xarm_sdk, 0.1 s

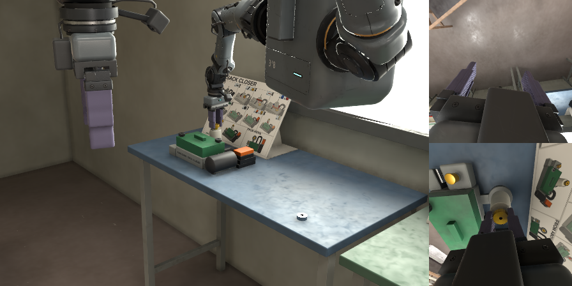R -22 -849 939, 0 0 -100, -90 -45 0, 29. L 541 374 1353, 0 0 -100, 0 -100 0, 94. Base. Camera 587 1011 1550, -29 -90 -33, -95 31 1
right.set_servo_cartesian([-22.1, -848.7, 939.4, 180.0, 0.0, -63.6])
right.set_gripper_position(259)
left.set_servo_cartesian([540.8, 374.2, 1353.4, -180.0, 0.0, 0.0])
left.set_gripper_position(850)
base.move(0.0, 0.0, 0.0)

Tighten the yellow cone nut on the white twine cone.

right.set_servo_cartesian([-22.9, -849.4, 939.6, 180.0, 0.0, -63.2])
right.set_gripper_position(367)
left.set_servo_cartesian([540.4, 374.0, 1353.4, -180.0, 0.0, 0.0])
base.move(0.0, 0.1, 0.0)
